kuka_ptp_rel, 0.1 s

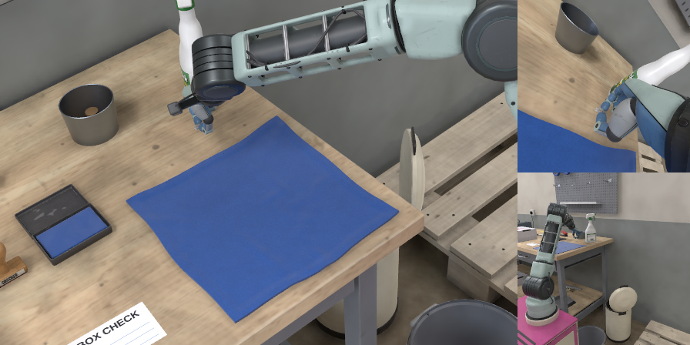R joints -12 28 30 82 -50 56 70, 913 265 948, -1 0 -100, 98 -19 -1, 1, tips 14 29 90, 15 47 92, 6 38 54, -8 36 48, -18 35 44. Camera -64 780 1852, 62 -39 -68, -61 -79 -10

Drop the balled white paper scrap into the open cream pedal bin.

PTP_REL {A1 0.80, A2 -0.81, A3 0.18, A4 1.13, A5 0.67, A6 -0.61, A7 -0.29}
GRIP(0.0)
